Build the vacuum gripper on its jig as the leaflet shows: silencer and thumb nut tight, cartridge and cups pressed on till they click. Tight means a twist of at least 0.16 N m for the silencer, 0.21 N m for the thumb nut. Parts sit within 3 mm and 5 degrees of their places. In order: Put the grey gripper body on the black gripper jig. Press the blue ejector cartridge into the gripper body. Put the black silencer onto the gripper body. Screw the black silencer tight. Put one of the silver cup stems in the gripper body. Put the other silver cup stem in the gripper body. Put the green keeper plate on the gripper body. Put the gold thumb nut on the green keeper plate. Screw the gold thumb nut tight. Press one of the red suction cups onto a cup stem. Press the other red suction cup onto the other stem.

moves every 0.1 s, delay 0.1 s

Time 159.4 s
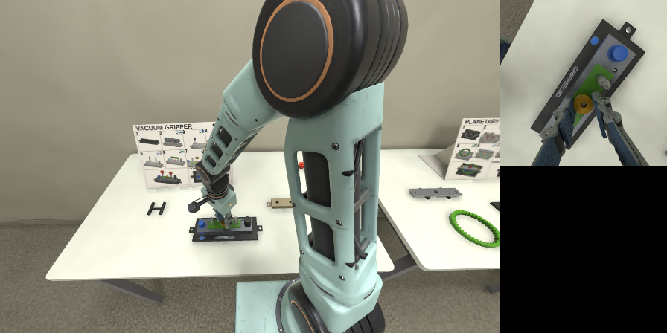C546 R476650326499600500425500567028e515510291

R500500499500536500500
R500500500500540500500e490499493
R499500500500539500500
R499500500500539500500
R499500500500540500500
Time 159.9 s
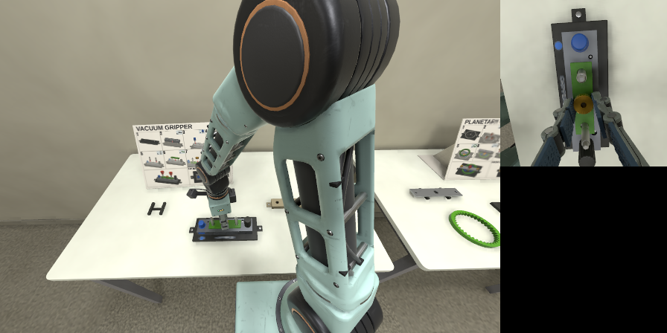C546 R476651326499600500485500599028e511510288

R499500501500541500500
R499500501500539500500
R499500501500540500500
R500500501500539500500
R500500501500531500500
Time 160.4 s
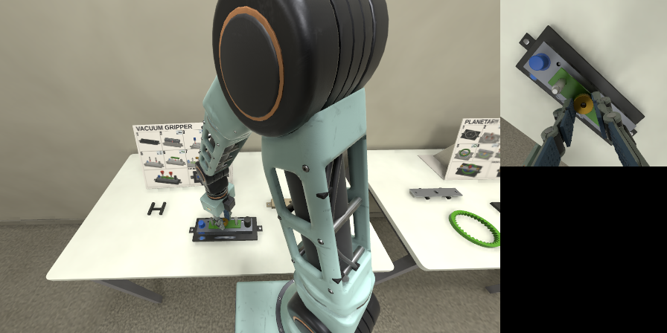C546 R476651326500600500551500586028e507510285

R499500501500522501500
R499500501500512501500
hold
R500500501500500500500
hold
R500500501500500500514
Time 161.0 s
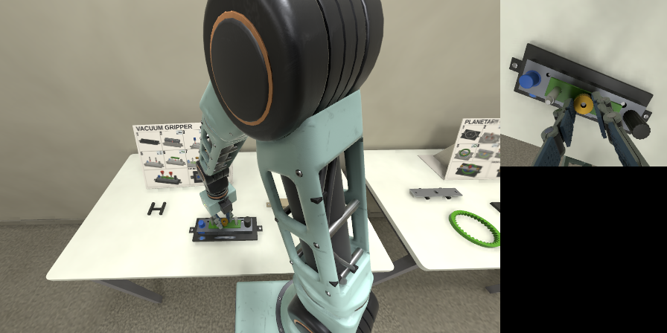C546 R476651326500600500578500562028e506510284

R500500501500500500509
hold
hold
R500500499500498500500
R500500499500489500500
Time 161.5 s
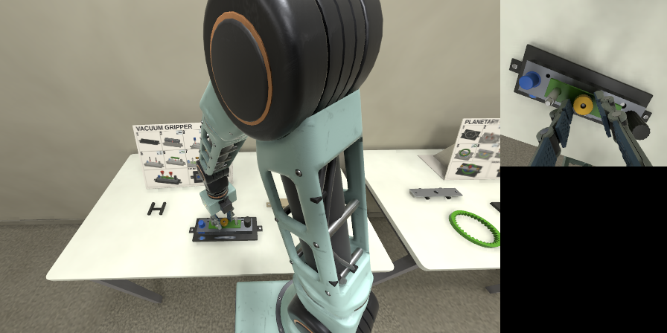C546 R476651326500600500578500562037e506510284

R500500500500479500500
R500500500500466500500
R500500500500457500500
R500500500500453500500
R500500500500452500500
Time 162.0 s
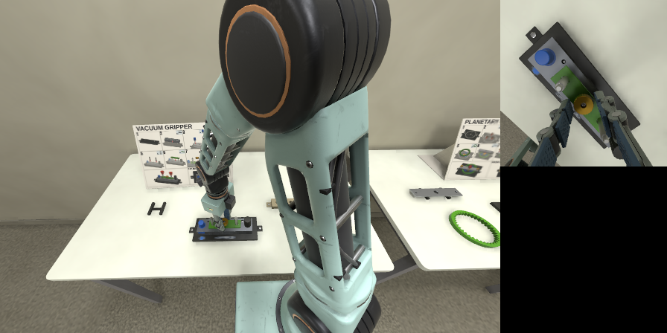C546 R476651326500600500531500595037e508510286

R500500500500452500500
R500500500500451500500e506500503
R500500500500452500500
R500500500500454500500
R500500501500462500500
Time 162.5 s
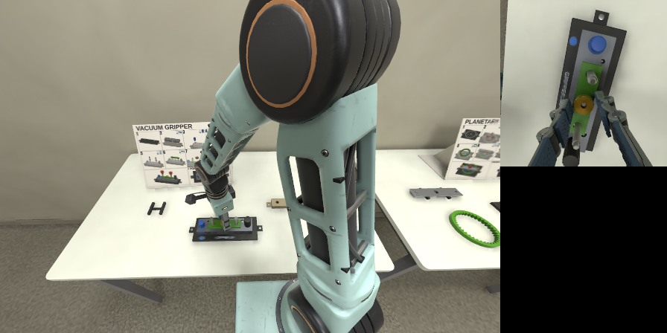C546 R476650326500600500444500583037e512510289

R500500501500473500500
R500500500500486500500
R500500500500496501500
hold
R500500500500500500488
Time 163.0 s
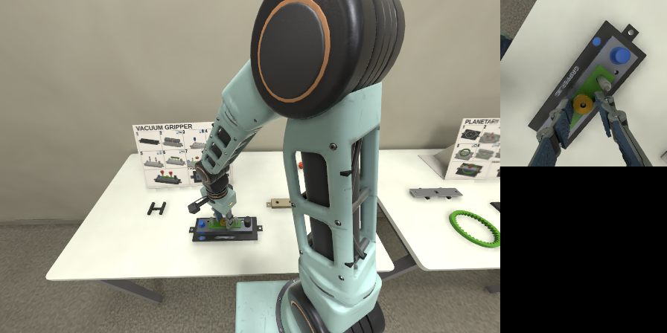C546 R476651326500600500420500559037e515510291

hold
hold
hold
hold
hold
R500500500500509500496
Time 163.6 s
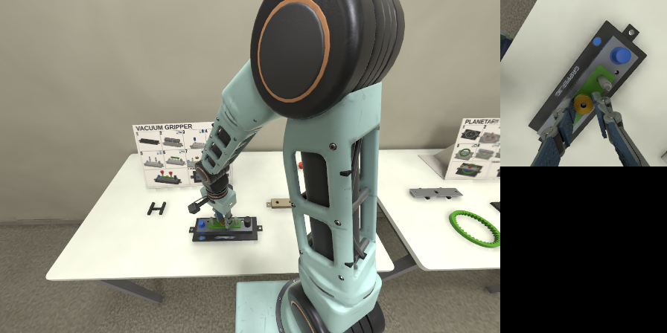C546 R476651326500600500420500559029e514510291

R500500500500519500500
R500500500500528500500
R500500500500536500500
R500500500500540500500
R499500500500540500500
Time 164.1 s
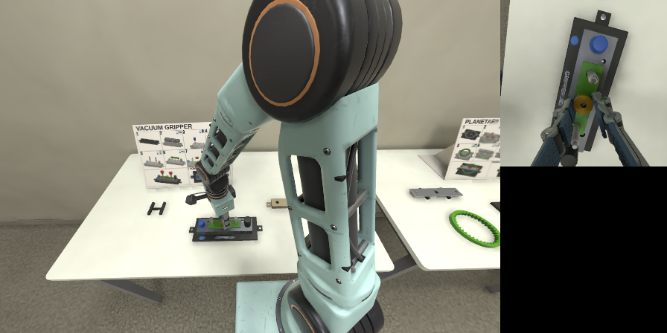C546 R476651326499600500456500590029e513510289

R499500500500540500500
R499500500500540500500
R499500500500540500500
R500500500500540500500
R500500500500540500500
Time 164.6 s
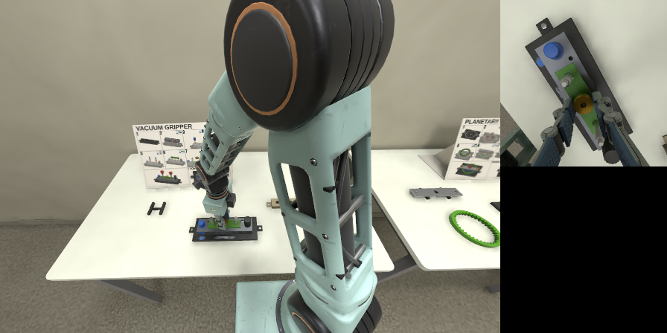C546 R476651326500600500531500595029e509510286

R500500500500538500500
R500500500500531500500
R500500500500523500500
R500500500500512500500
hold
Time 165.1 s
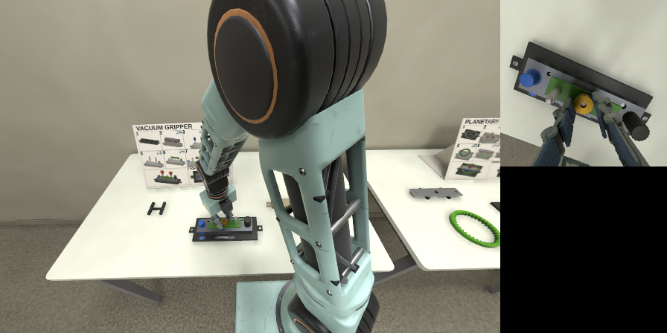C546 R476651326500600500578500563029e507510284

hold
R500500500500500500514
R500500500500500500509e497500498
hold
hold
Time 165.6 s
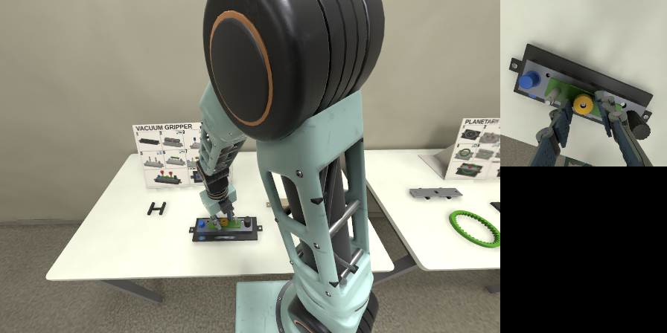C546 R476651326500600500578500562038e506510284

R500500500500498500500
R500500500500490500500
R500500500500479500500
R501500500500467500500
R501500500500457500500
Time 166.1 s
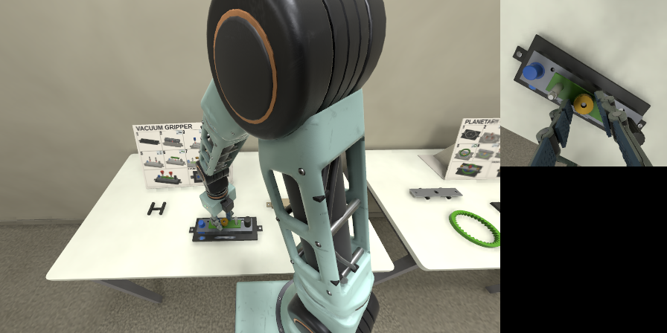C546 R476651326500600500562500578038e507510284

R500500500500452500500
R500500500500453500500
R500500500500453500500
R500500500500453500500
R500500500500452500500
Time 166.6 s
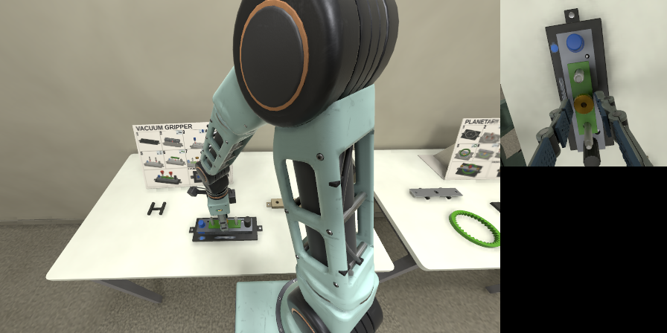C546 R476651326500600500478500598038e511510288

R500500500500453500500
R499500500500463500500
R499500501500474500500
R500500501500485500500
R500500500
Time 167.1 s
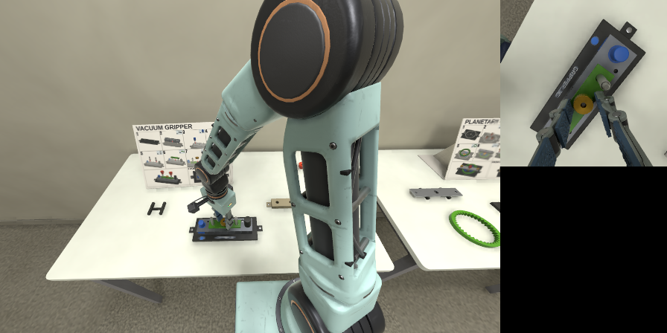C546 R476651326500600500421500561038e515510291

hold
R500500500500501500487
hold
hold
hold
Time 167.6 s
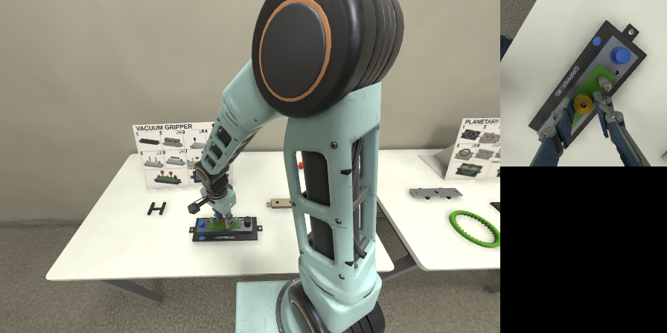C546 R476651326500600500420500560029e515510291

hold
hold
R500500500500508500500
R500500500500518500500
R500500500500528500500
R500500500500536500500e491499492
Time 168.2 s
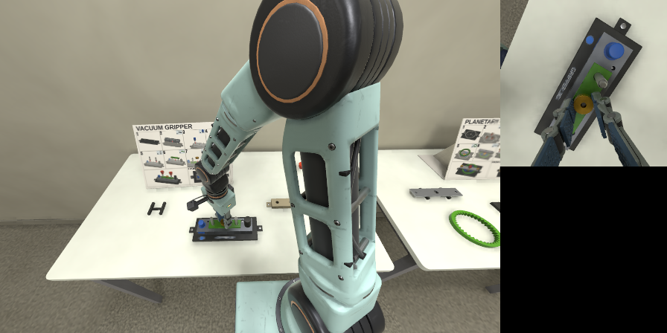C546 R476651326500600500432500574028e514510291

R500500500500539500500
R500500500500540500500
R500500500500540500500
R500500500500540500500
R500500500500540500500
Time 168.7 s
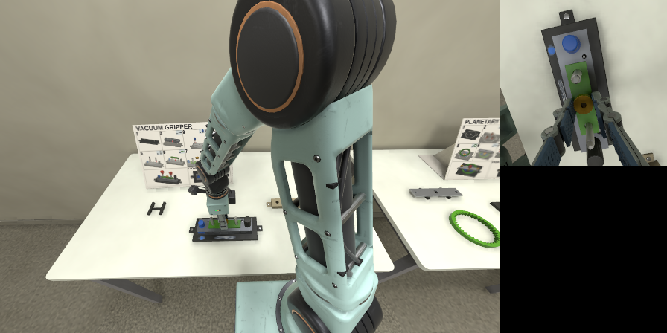C546 R476651326499600500500500600028e510510287

R500500500500540500500
R500500500500539500500
R500500500500538500500
R500500500500531500500
R500500500500522500500
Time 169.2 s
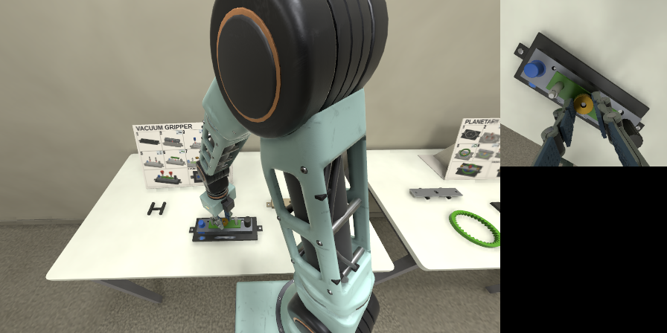C546 R476651326499600500568500573028e507510285

R500500500500512500500
hold
hold
R500500500500500500514
R500500500500500500509
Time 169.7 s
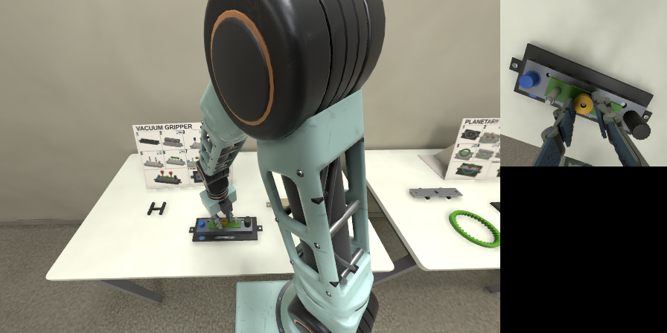C546 R476651326499600500578500562028e506510284

hold
hold
R500500500500498500500
R500500500500490500500
R500500500500479500500
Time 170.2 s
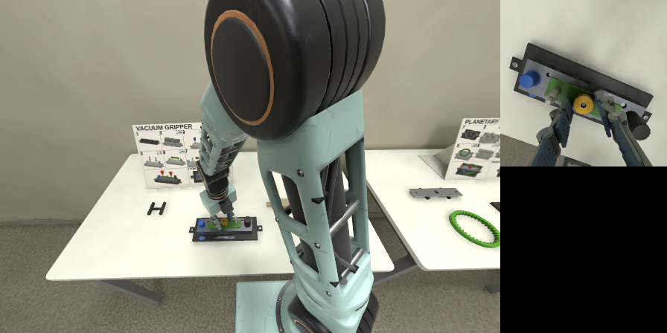C546 R476651326499600500576500565037e506510284

R500500500500466500500
R500500500500457500500
R500500500500453500500
R500500500500452500500
R500500500500452500500
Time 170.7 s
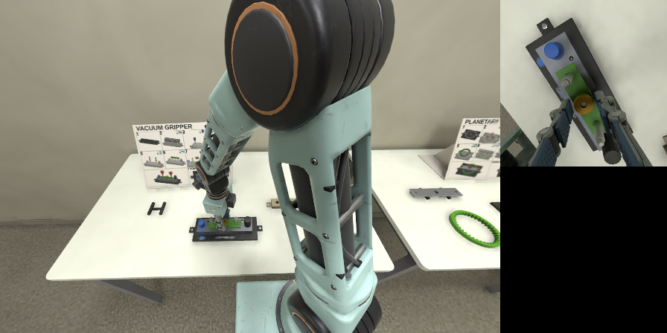C546 R476651326499600500514500599037e510510287

R500500500500452500500e505500504
R500500500500453500500
R500500500501453500500
R500500501501462500500
R499500500500473500500
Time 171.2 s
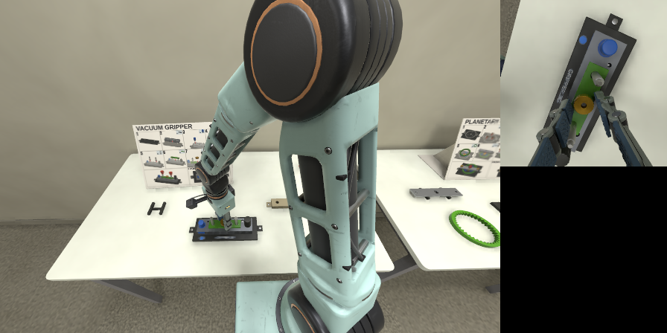C546 R476651326500600500432500573037e513510289

R499500500500486500500
R500500500
hold
R500500500500501500488
hold
hold
